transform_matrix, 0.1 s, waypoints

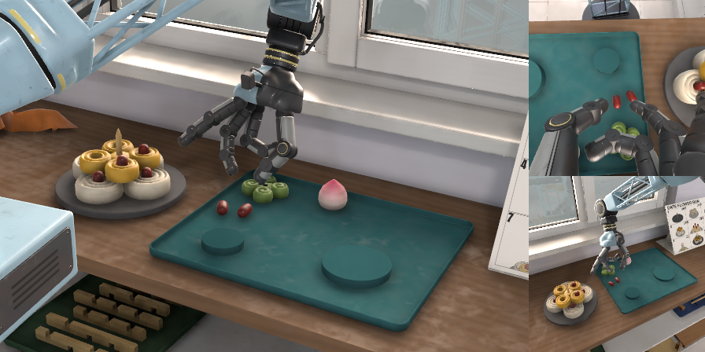R 729 -110 95, -44 11 -89, 24 97 1, 35, tips 0 -26 175, 30 125 156, 0 33 178, -30 -25 119. Camera -548 -597 716, 85 31 -42, 35 -94 2
matrix: -0.867 0.238 -0.439 0.729 0.208 0.971 0.115 -0.110 0.453 0.008 -0.891 0.095; gripper: 0.035; thumb: 0.000 -0.026 0.175; index: 0.030 0.125 0.156; middle: 0.000 0.033 0.178; ring: -0.030 -0.025 0.119

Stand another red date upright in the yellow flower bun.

matrix: -0.867 0.228 -0.442 0.730 0.202 0.974 0.106 -0.112 0.454 0.002 -0.891 0.055; gripper: 0.036; thumb: 0.000 -0.026 0.176; middle: 0.000 0.034 0.179; ring: -0.030 -0.025 0.120
